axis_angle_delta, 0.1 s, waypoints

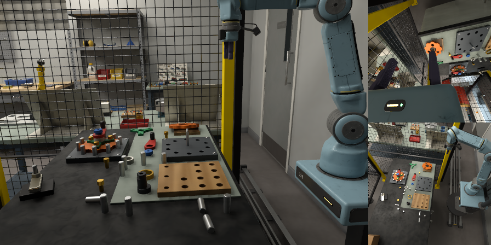R 453 -142 286, 0 0 -100, 0 100 0, 72. Base. Camera 685 873 318, -5 -96 -27, -100 6 -3

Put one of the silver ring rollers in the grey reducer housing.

position: 0.0 0.0 0.0
base: 0.0 3.0 0.0
